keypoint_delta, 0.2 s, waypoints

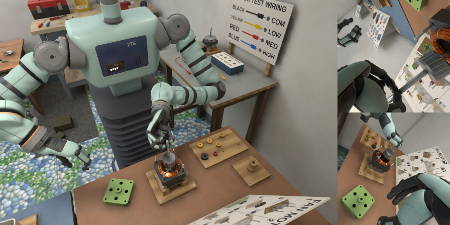R -271 463 324, 0 100 0, 100 0 -7, 30, tips 13 18 104, 20 61 105, 5 61 105. L -24 463 381, 57 14 -81, 82 0 58, 0, tips 16 -31 91, 17 -45 92, 5 -37 53. Base. Camera 664, -3 66 75, 100 5 0

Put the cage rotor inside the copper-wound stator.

R500500500495500500504500500t500500500i499500499m500501500 L496500500500501500500501500t500487493i502512492m500500500 B500500500
